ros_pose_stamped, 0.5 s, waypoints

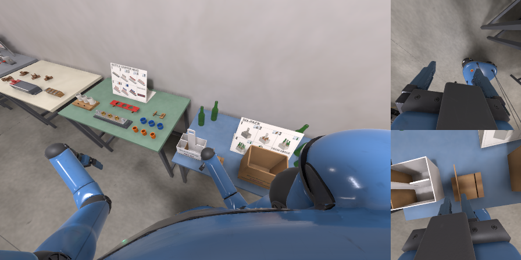R 447 -227 156, 33 -26 -91, -62 -78 0, 26. L 520 481 253, 0 0 -100, 0 -100 0, 94. Base. Head -16 54. Camera 101 -21 988, 57 -17 -80, -28 -96 0
right_pose: {position: {x: 0.4474, y: -0.2275, z: 0.1559}, orientation: {x: 0.923, y: -0.321, z: 0.203, w: 0.071}}
right_gripper: {position: 0.0263}
left_pose: {position: {x: 0.5204, y: 0.4805, z: 0.2532}, orientation: {x: 1.000, y: 0.000, z: 0.000, w: 0.000}}
left_gripper: {position: 0.0940}
base: {forward: 0.0000, left: 0.0000, turn_left: 0.000}
head: {pan: -0.285, tilt: 0.935}

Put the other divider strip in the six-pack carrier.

right_pose: {position: {x: 0.4448, y: -0.2362, z: 0.1488}, orientation: {x: 0.922, y: -0.320, z: 0.204, w: 0.074}}
left_pose: {position: {x: 0.5208, y: 0.4806, z: 0.2529}, orientation: {x: 1.000, y: 0.000, z: 0.000, w: 0.000}}
base: {forward: 0.0002, left: 0.0002, turn_left: 0.000}
